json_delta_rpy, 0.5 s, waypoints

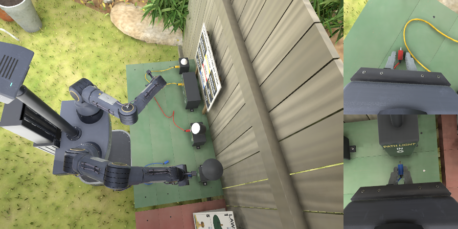R 644 -300 52, 50 2 -87, 5 -100 0, 14. L 451 342 27, -25 43 -87, 87 49 0, 27. Base. Camera 471 -425 1315, 8 38 -92, 100 -9 5

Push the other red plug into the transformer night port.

{"right": {"grip": 0.00}, "left": {"position": {"x": 1.3, "y": -0.8, "z": -8.0}, "rotation": {"roll": 0.1, "pitch": -0.3, "yaw": 0.2}}, "base": {"forward": -0.2, "left": -0.1, "turn_left": 0.0}}
